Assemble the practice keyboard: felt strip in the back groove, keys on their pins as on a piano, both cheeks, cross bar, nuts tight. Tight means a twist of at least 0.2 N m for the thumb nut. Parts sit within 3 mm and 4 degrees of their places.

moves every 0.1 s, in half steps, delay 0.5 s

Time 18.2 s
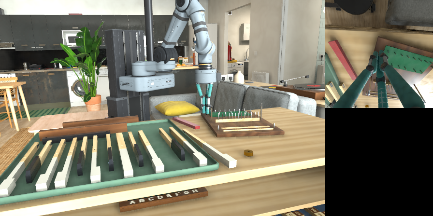C512 R550563531502600499550500587005e531435550

R493502504503500503514
R497502503
hold
hold
hold
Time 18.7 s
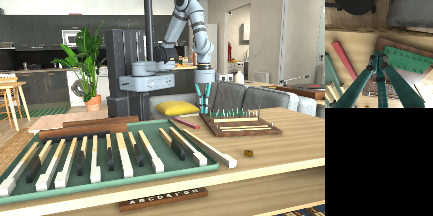C512 R549563532501600499549500587005e531435550

hold
hold
hold
R500486500500500500535
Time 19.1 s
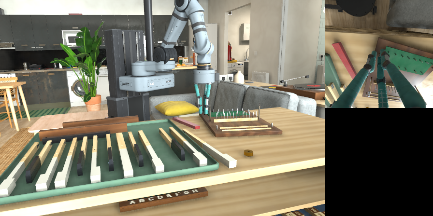C512 R549563532500600500549500587019e531435549

R496470499500502500500
R488460492500508500500
R480460481500514500500
R472470466500522500500
R464482456500528500500
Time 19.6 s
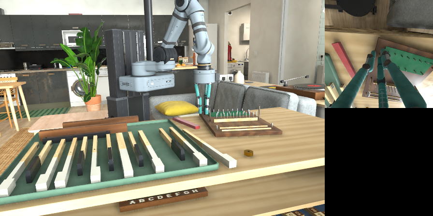C512 R549563532500600500549500587020e531435550

R459490453499530501500
R455496455499532501500
R452502458500532500500
R449506461500530500500
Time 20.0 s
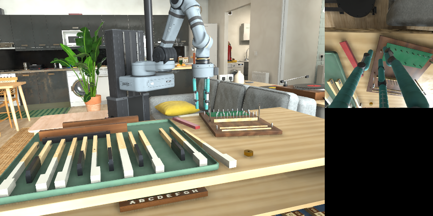C512 R546555530500600500554500584042e525431553

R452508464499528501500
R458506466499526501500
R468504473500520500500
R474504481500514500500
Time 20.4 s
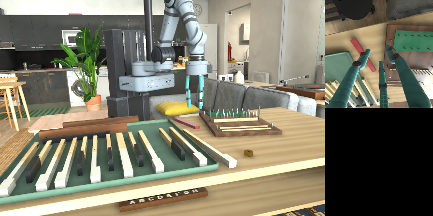C512 R537552521500600500572500570055e518430549

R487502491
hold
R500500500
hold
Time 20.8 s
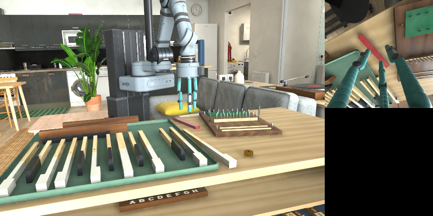C512 R527554513500600500585500553055e513431543

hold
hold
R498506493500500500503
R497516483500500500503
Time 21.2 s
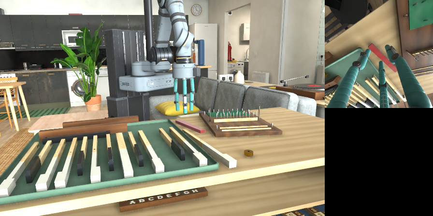C512 R524554510500600500588500547055e511432541

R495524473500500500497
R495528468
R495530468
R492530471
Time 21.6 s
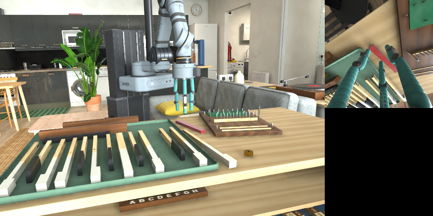C512 R523555510500600500588500547055e511432540

R495532482
R500532494
R501526501
R501516501
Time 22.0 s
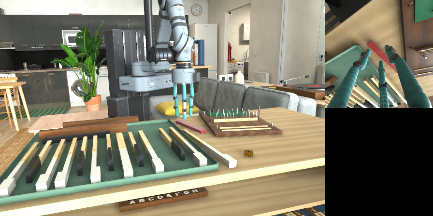C512 R522561503500600500588500547052e511436532

R500508500
R500502500
hold
hold
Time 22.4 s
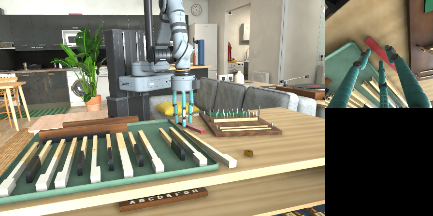C512 R521567501500600500588500547052e513441526

R500500500500498500477
hold
hold
hold
hold
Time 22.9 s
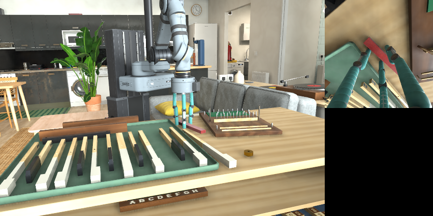C512 R521568501500600500588500547052e513441526

hold
hold
R500500500500500500493
hold
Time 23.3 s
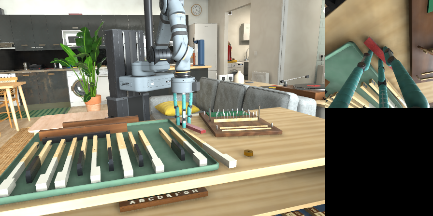C512 R521568501500600500588500548036e513441526

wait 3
R499484501
R503466500
R519460491500490500500
R536462479501480501500
R548468471501474501500
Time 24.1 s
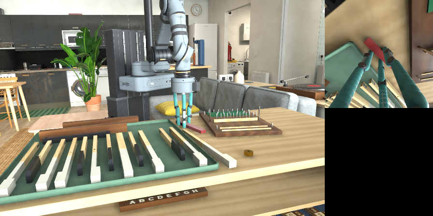C512 R522568501500600500588500548035e513441526

R555472467500470500500
R557478465500468500500
R554482466500468497500
R548492469500468497500
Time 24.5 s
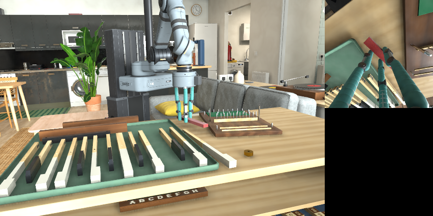C512 R524561500500600500585500552035e512438529

R546498471499468499500
R547500470499466499500
R550500467499466499500
R550500464499468499500
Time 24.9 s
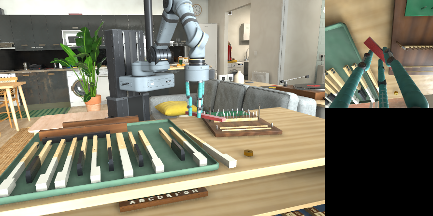C512 R537555492499600501569500573035e518440529

R551502463499468499500
R550502464499466499500
R547500464500466500500
R545500466499468499500
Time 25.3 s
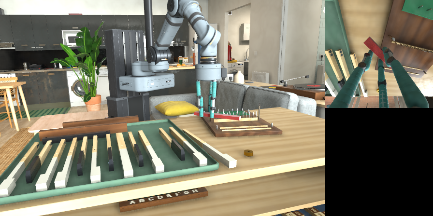C512 R548555485499600500548500588035e523446525

R543504466499468499500
R540512469499470499500
R539520473500476497500
R530522479499484499500
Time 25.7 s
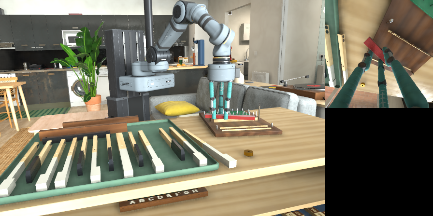C512 R558555477499600501524500597035e529454520

R521516487499490499500
R511508494499494499500
hold
hold
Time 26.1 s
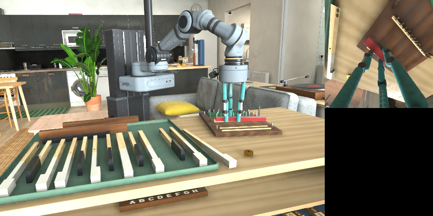C512 R567557470499600501502499600035e534466515

hold
hold
R499502501
R497506503
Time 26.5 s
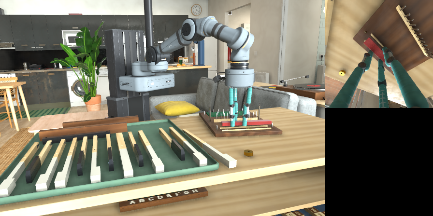C512 R570560468500600500497500600035e535470514

R497508503
R499508501
R500508500
R500510500
R500508500
R499506501
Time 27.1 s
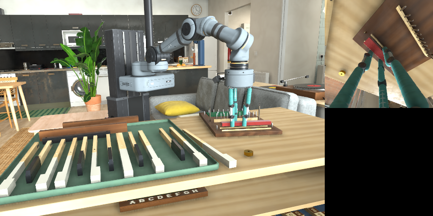C512 R569560469500600500498500600035e535470514

R499506501
R499504501
hold
hold
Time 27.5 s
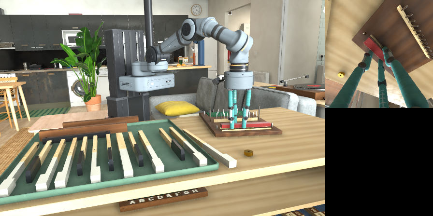C512 R569562469500600500498500600035e535470514

hold
R499504499
hold
hold
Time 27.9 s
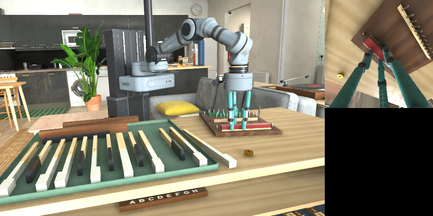C512 R569563469500600500497500600035e535470514

hold
hold
R499500499
R500496497
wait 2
R500500500
R500502500
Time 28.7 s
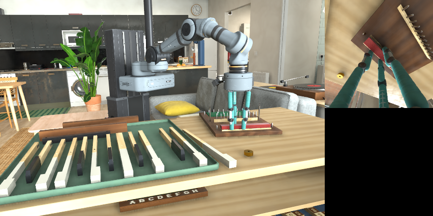C512 R569563469500600500497500600035e535470514

R500504500
hold
R499504501
hold
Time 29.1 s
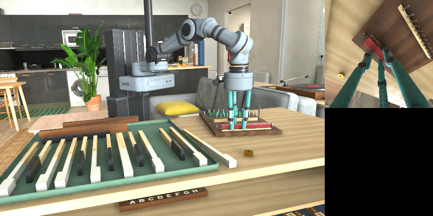C512 R569563469500600500498500600035e535471514

hold
hold
hold
R501500501
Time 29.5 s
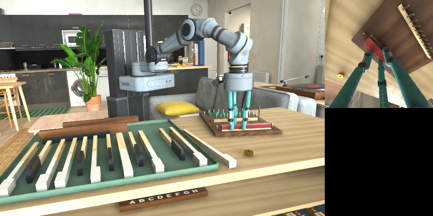C512 R569563469500600500498500600035e535471513

R501498501
R501496501
R501496501
R500498503
R499502501
hold
R499504499
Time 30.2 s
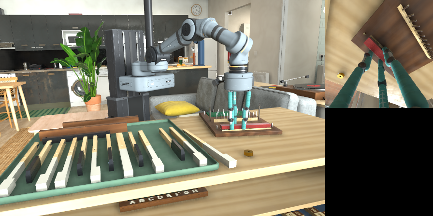C512 R569563469500600500498500600035e535471514

hold
R499504499
hold
hold
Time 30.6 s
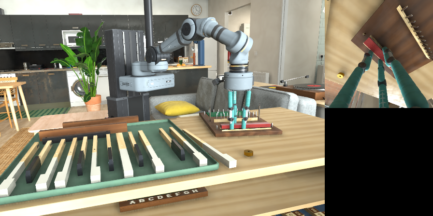C512 R569563469500600500498500600035e535470514

hold
R500502500500502500515
R499502499500502500512
hold
hold
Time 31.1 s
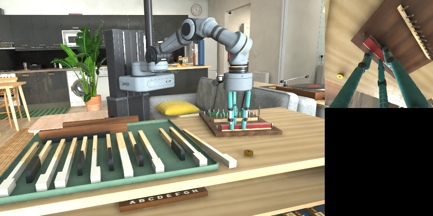C512 R569563469500600500497500600035e535470514

R500502500
hold
hold
hold
R501482499500500500503
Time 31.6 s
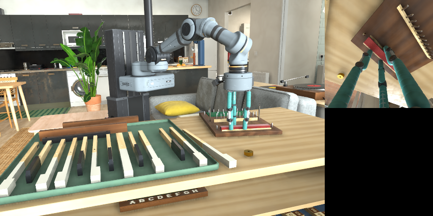C512 R569563469500600500498500600047e535470514

R500464497
R491458497500512500500
R480466498500526500494
R472476498500534500500
R472480498501536501500
R472482498501538501500
